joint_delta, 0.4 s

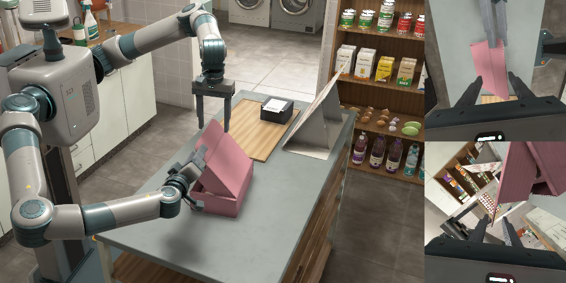R joints 71 52 -81 97 -8 47 38, 607 -94 220, -2 100 0, -71 -1 -70, 40. L joints 116 12 -102 81 -64 88 -23, 629 0 268, 0 0 -100, -100 -2 0, 76. Torso joints 714. Base. Camera 1033 -1204 992, -28 81 -52, 95 31 -1

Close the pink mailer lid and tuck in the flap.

R499498500506499488501500 L500500500502500499501500 B500500500
